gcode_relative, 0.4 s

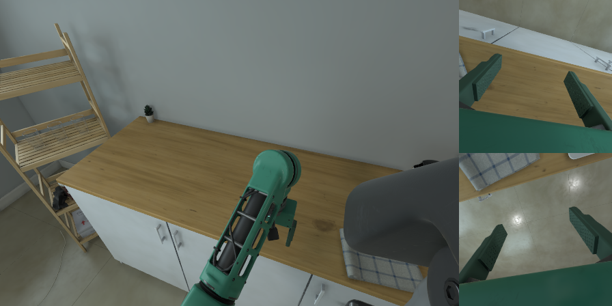R 514 -313 1088, 0 0 -100, 0 -100 0, 104. L 503 134 1072, 0 0 -100, 0 100 0, 104. Base. Camera 138 85 1655, 71 30 -63, 37 -93 -3

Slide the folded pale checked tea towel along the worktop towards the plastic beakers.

M100 (base) 52.7 -63.6 0.0
